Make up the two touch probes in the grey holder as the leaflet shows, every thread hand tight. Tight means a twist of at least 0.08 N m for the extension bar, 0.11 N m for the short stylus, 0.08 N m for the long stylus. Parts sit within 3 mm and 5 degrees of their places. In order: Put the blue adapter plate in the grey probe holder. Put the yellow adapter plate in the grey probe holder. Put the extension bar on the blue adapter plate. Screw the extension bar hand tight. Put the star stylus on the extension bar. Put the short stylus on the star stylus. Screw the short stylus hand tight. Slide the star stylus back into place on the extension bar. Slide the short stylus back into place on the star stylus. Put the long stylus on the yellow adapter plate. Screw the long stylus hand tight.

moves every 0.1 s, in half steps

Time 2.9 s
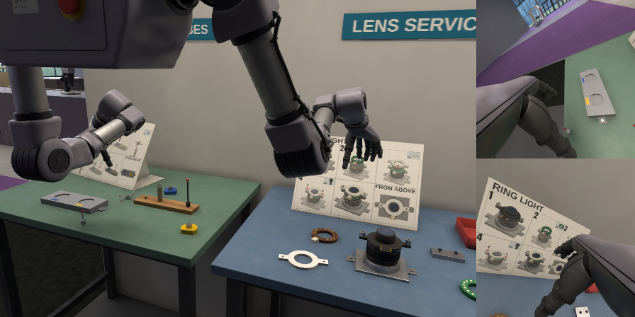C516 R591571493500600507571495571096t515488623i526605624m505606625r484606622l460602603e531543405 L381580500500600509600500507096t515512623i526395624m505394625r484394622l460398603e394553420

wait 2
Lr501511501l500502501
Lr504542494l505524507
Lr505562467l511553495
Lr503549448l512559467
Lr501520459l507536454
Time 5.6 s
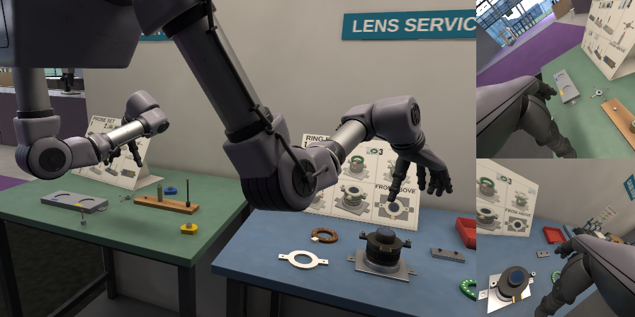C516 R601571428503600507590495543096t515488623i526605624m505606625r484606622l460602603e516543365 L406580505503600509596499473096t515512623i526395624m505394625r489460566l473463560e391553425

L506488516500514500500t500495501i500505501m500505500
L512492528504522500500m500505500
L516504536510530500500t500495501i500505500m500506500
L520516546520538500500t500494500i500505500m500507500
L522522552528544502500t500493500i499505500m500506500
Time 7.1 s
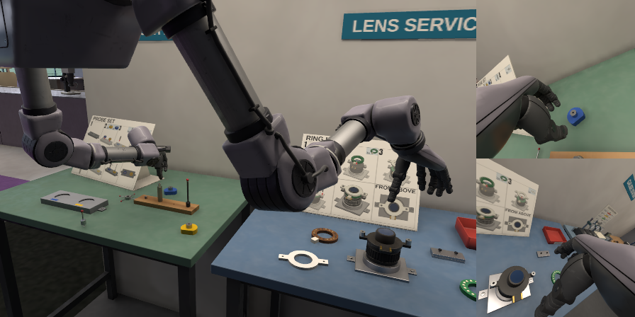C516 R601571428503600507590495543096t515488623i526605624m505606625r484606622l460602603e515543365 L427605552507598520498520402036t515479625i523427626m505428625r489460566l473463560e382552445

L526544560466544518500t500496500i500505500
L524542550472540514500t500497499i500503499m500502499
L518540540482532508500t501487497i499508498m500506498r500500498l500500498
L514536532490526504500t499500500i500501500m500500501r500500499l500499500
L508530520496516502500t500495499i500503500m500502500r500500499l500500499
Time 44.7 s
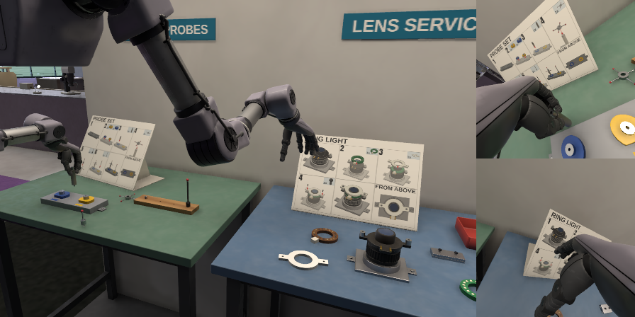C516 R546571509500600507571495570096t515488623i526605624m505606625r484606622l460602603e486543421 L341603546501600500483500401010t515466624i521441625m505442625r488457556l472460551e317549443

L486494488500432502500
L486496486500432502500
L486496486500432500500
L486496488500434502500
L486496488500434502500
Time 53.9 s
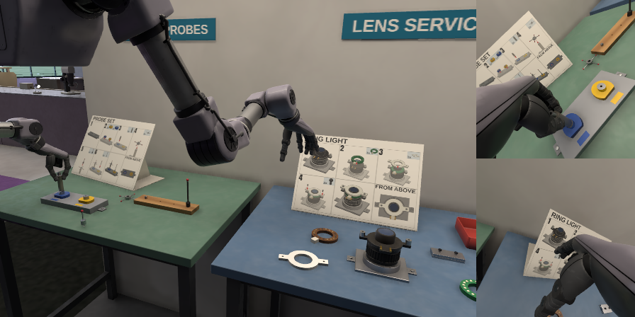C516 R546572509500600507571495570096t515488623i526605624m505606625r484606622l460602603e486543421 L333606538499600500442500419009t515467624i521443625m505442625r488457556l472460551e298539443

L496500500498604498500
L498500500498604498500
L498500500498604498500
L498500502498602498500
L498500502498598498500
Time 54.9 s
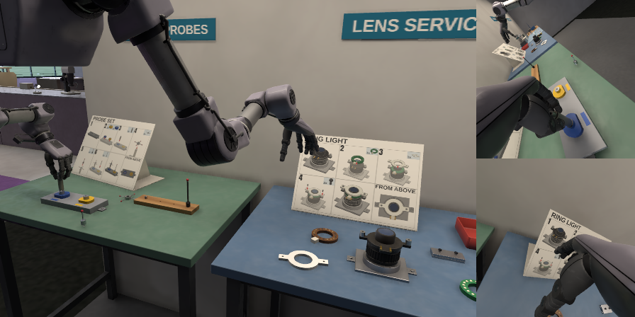C516 R546571509500600507571495570096t515488623i526605624m505606625r484606622l460602603e486543421 L332606538500600500403500525012t515468625i521441626m505440626r488457556l472460551e306537472

L500502498500414502500i500499500
L500502498500394500500t500500499i500499500m500499500
L502500500502386500500t500502500i500498500m500498500
L502498500502384500500t500506500i501493500m500493500r500501502l500501502
L504500498502386498500i501491499m500493499r500501505l500501504
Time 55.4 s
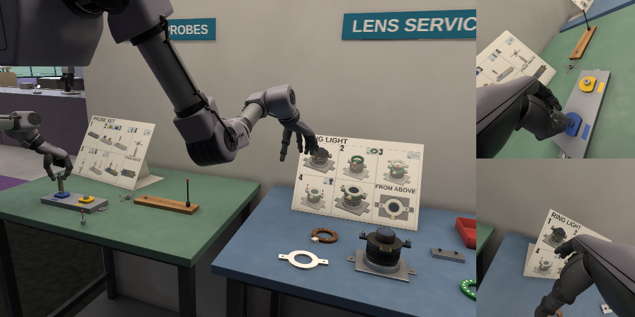C516 R546571509500600507571495570096t515488623i526605624m505606625r484606622l460602603e486543421 L332606538499600499418498443019t515471624i522437626m505437626r488458556l472460552e294536451

L504500500504386498500t500503500m500496499r500503506l500501504
L504500502504386500500i500498500m500499500r500502506l500501505
L504498502502386502500t500499500i500501500r500501505l500501504
L502500502502384502500l500501503
L502500502502384502500
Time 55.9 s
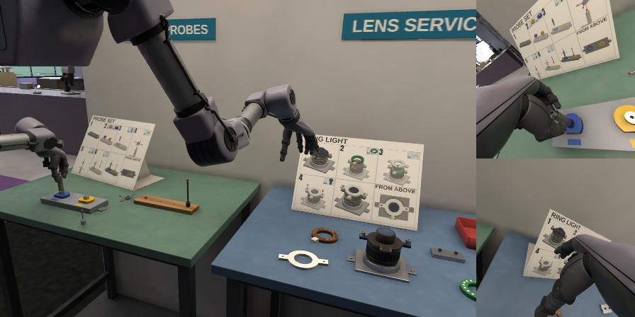C516 R546571509500600507571495570096t515488623i526605624m505606625r484606622l460602603e486543421 L333606538501600499506499400026t515474625i522432625m505433626r489460565l473462558e314548436

L502500502502380504500t500499500i500499500m500501500r500500501l500500501
L502500502500382504500t500496500i500502501m500504500
L502500502500386504500t500495500i500504501m500506500
L500498502500410504500t500495500i500505500m500506500
L500498502500436502500t500495500i499507500m500506500
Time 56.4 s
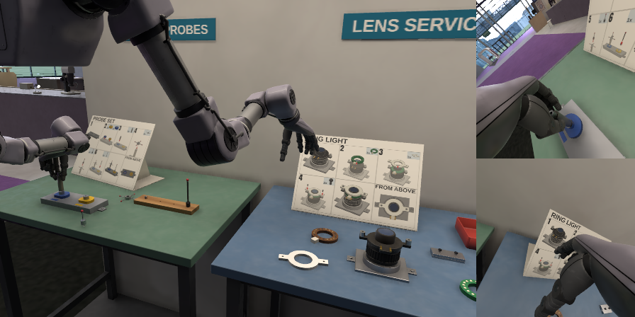C516 R546571509500600508571495570096t515488623i526605624m505606625r484606622l460602603e486543421 L333606539501600501589500454015t515468625i522437626m505439626r489460566l473462559e338553445

L500500500498462502500t500495500i499507500m500506500
L500500500t500500499i499506499m500501499
Li499507499
Lt501492498i500504499m500505498
Lt501485496i500505498m500508497r500500497l500500498
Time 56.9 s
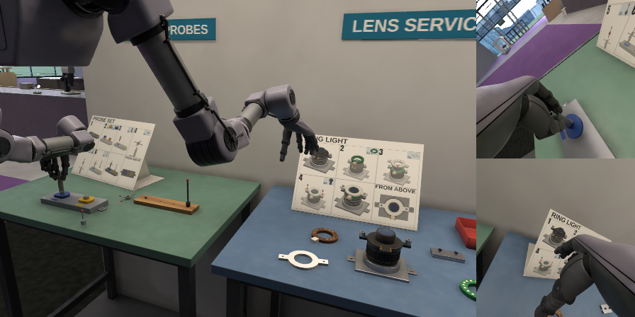C516 R546572509500600507571495570096t515488623i526605624m505606625r484606622l460602603e486543421 L333606539500600500594500465011t515468624i521442626m505441626r489460566l473462559e341553449

Lt502483496i500505498
Lt501485496m500508497r500500497l500500497
L500500500500508500500i500506498r500500497
L500500500500524500500r500500497l500500498
L500500498500548500500r500500497l500500498
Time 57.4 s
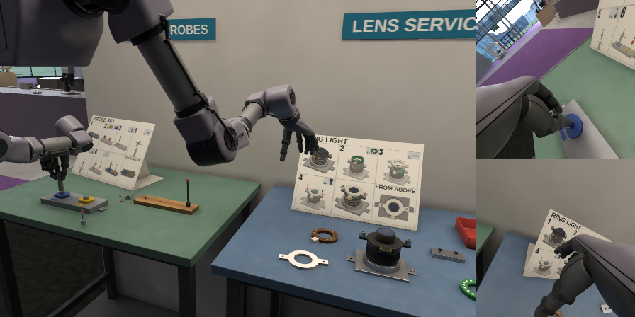C516 R546571509500600507571495570096t515488623i526605624m505606625r484606622l460602603e486543421 L333606539500600500591500458010t515467625i521442626m505441626r489460561l473462556e340553448

L500500498500574500500
L500500498500592498500i499507497m500509496r500499497l500499498
L500500498500600498500t501484495i499508497m500510496l500499498
L498500498502602498500t502482494m500510495l500499498
L498500498502602498500t502481493i499508497m500510495r500499499l500499498
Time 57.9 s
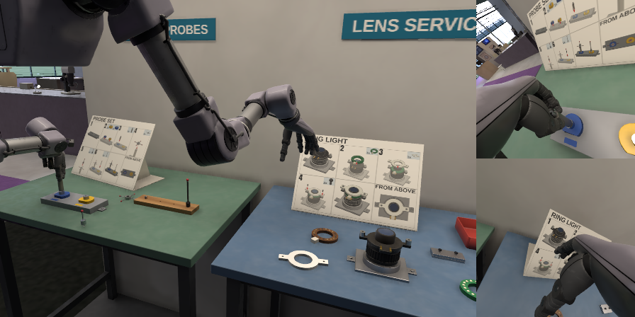C516 R546571509500600507571495570096t515488623i526605624m505606625r484606622l460602603e486543421 L333606538500600500524500403009t515467625i521442625m505442626r488459557l473461552e323550436

L498500498500602498500
L498500498500602500500t501482494r500499499l500499499
L498500498500604498500
L498500500500604498500
L496500500500602498500
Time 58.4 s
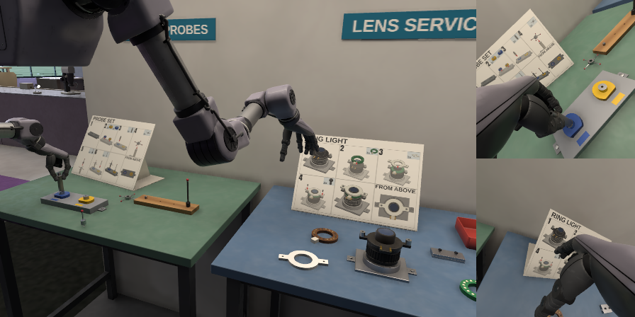C516 R546572509500600507571495570096t515488623i526605624m505606625r484606622l460602603e486543421 L333606538499600500444499417009t516466624i521442625m505442625r488458556l472460551e299540442

L496500500498602498500
L496500500498602498500
L498500500498604498500
L498500500498602498500
L500500502498598498500
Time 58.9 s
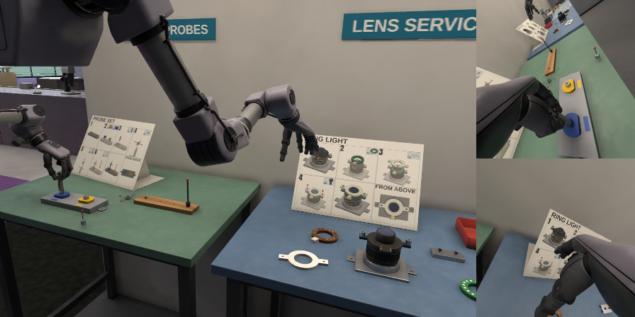C516 R546572509500600507571495570096t515488623i526605624m505606625r484606622l460602603e486543421 L332606538500600501400500503009t516466624i521442625m505442625r488458556l472460551e298536462

L500500502498584498500
L500500502498560500500t500483494r500499500
L500500500498522502500t500492498i500504499m500505498
L500500500498488502500t501500500i500499500m500501500r500501500
L498502498498452500500t500501500m500499500r500501500
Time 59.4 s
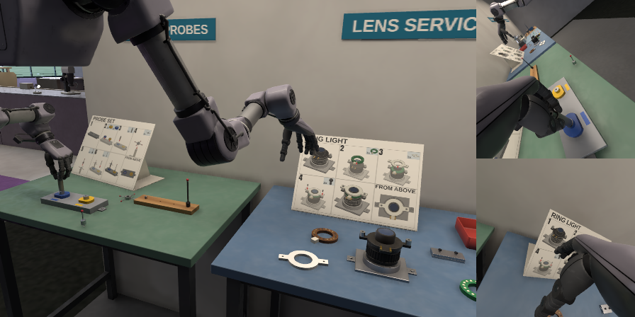C516 R546571509500600507571495570096t515488623i526605624m505606625r484606622l460602603e486543421 L332606538500600500404500527012t516468625i521441625m505441626r488458556l472460551e306537472

L500502498500418500500i500499500
L500502498500398500500t500500499i500499500m500499500
L502500498500388500500t500501500i500499500m500499500
L502500500502384500500t500505500i501494500m500494500r500500501l500500501
L504500500502386498500t500506500i501492499m500493499r500501505l500501504
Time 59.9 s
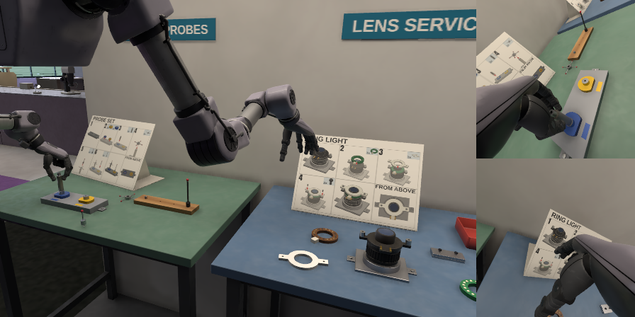C516 R546572509500600508571495570096t515488623i526605624m505606625r484606622l460602603e486543421 L332606538499600499416498446017t515470625i522438626m505438626r488458556l472460551e294536451

L504498500504388498500t500503500i501492499m500495499r500501505l501502505
L504498502504388500500i500497500r500501506l501502506
L504500502502386502500i500500501r500501505
L504502502502384502500i500502501l500500503
L502500502502382502500r500500502
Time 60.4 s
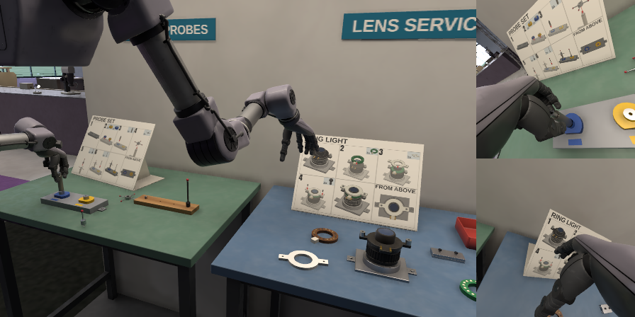C516 R546571509500600508571495570096t515488623i526605624m505606625r484606622l460602603e486543421 L333606538501600499512499401026t515473625i522432626m505433625r489460565l473462559e313547436

L502500502502380502500
L500500502500382504500t500496500i500504500m500502501r500500501
L500500502500386504500t500494500i499507500m500504501
L502498502500402502500i499507499m500505500
L502498502500430502500t500495500i499507500m500506500
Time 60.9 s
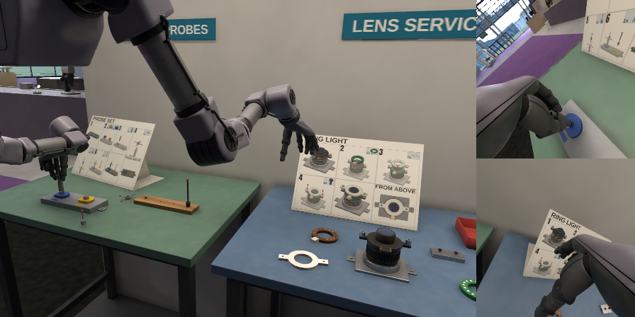C516 R546571509500600507571495570096t515488623i526605624m505606625r484606622l460602603e486543421 L333606539501600501588499453014t515468625i522440625m505437626r489460566l473462559e338553445

L500498500498458502500t500495500i499506500m500506500
L500500500498482502500t500500499i500501500m500506500
Lt500495498i500503498m500502498
Lt501488496i500506497m500504497r500500498l500500498
Lt501485496i499507498m500505497r500500497
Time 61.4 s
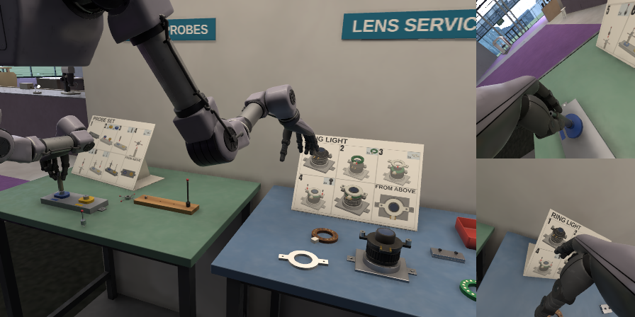C516 R546572509500600507571495570096t515488623i526605624m505606625r484606622l460602603e486543421 L333606539500600500593500464010t515467624i521442625m505440625r489460565l473462558e341553449

L500500500500506500500r500500497l500500497
L500500500500520500500t502487496r500500497
L500500498500542500500m500506497r500500497l500500498
L500500498500568500500t502487496r500500497l500500498
L500500498500590500500t501486495i499508497m500507497r500500497l500500498
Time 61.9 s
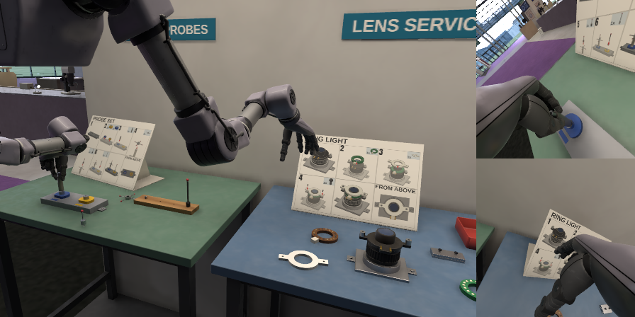C516 R546571509500600507571495570096t515488623i526605624m505606625r484606622l460602603e486543421 L333606539500600500580500439010t516466624i521442626m505440625r489460560l473462555e337553443

L498500498500600500500t501484495i499509497m500507497r500499497l500499498
L498500498500602500500t501483494l500499498
L498500498500602498500m500508497r500499498l500499498
L498500498502602498500r500499499l500499498
L498500498502602498500r500499499
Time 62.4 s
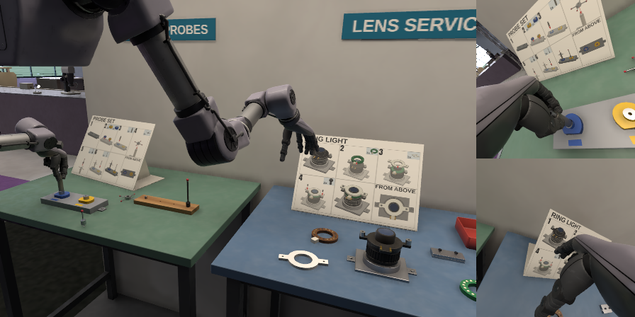C516 R546571509500600507571495570096t515488623i526605624m505606625r484606622l460602603e486543421 L333606538499600500491500400009t516466624i521443626m505441625r488458557l472461552e314547436

L498500498500604498500
L498500500498604498500
L496500500498604498500
L496500500500604498500
L498500500500604498500
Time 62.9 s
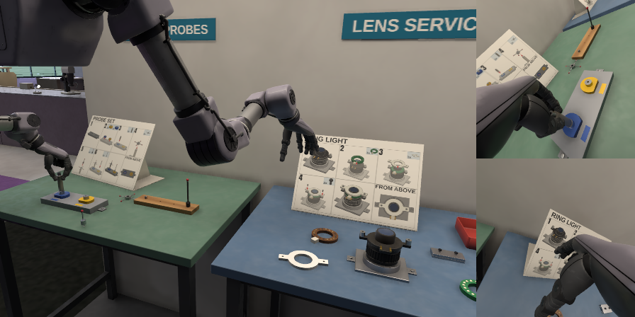C516 R546572509500600507571495570096t515488623i526605624m505606625r484606622l460602603e486543421 L333606538499600500420499440009t516466624i521443626m505441625r488458556l472460551e294536449

L498500500498602498500
L498500502498604498500
L498500502498600498500
L500500502498588498500t500484494i499509496r500499499l500499499
L500500502498562500500
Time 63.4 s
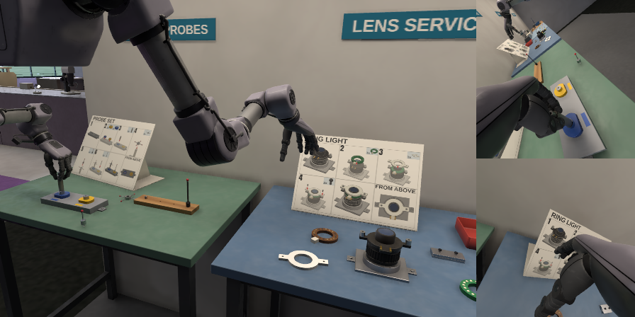C516 R546571509500600507571495570096t515488623i526605624m505606625r484606622l460602603e486543421 L332606538501600501404500529009t516466624i521443625m505441625r488457556l472460551e304537470

L500500500498530502500t500491497i500505498m500504498
L502500500498496502500t500499500i500501500m500501500r500501501l500501501
L500500500498460500500t501500500i500499500m500499500
L500502498500424500500t500501500i500499500
L500502498500400500500i500499500m500499499
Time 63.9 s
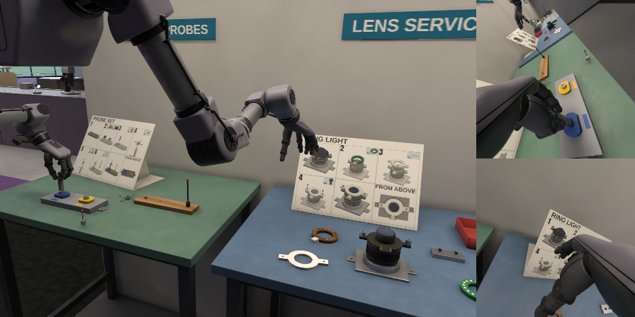C516 R546571510500600508571495570096t515488623i526605624m505606625r484606622l460602603e486543421 L332606538499600500400499509013t516468624i521441625m505439626r488458556l472460551e301537467

L502502498500388500500t500501500i500499501m500499500
L502500500502384500500t500504500i500495500m500496500
L504500500504386500500t500506500i501490499m500494500r500501504l500501503
L504498500504386498500i501491499m500496500r500501505l500502505
L504498500504386498500t499501500i500496500r500501506l500502505
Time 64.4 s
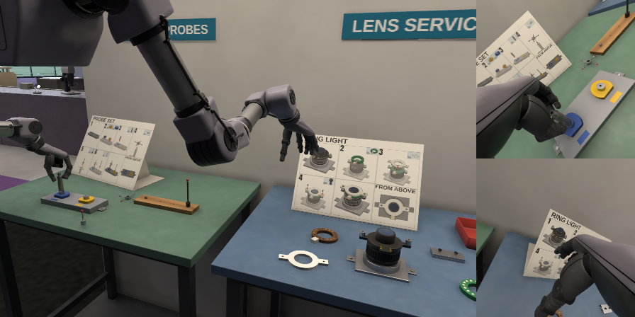C516 R546571509500600508571495570096t515488623i526605624m505606625r484606622l460602603e486543421 L333606538500600499449499414026t516474624i522431625m505433625r489459561l473462555e298539444

L502500500502386500500i500501500r500501505l500501504
L504500502502384502500r500501504l500500503
L502500504502384502500
L502500502502380504500
L500500502500384504500t500498500i500502500m500503500r500500501l500500501
